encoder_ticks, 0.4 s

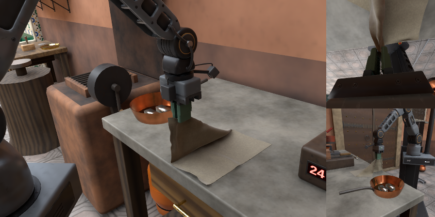R joints 45 29 107 0 44 -2, 371 -315 126, 0 0 -100, -68 -73 0, 8. Torso joints 513. Camera -303 -389 452, 90 16 -41, 14 -99 -8
2564,2379,3269,2049,2544,2022,8,513

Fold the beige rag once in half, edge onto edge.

2644,2397,3262,2139,2545,1882,7,513
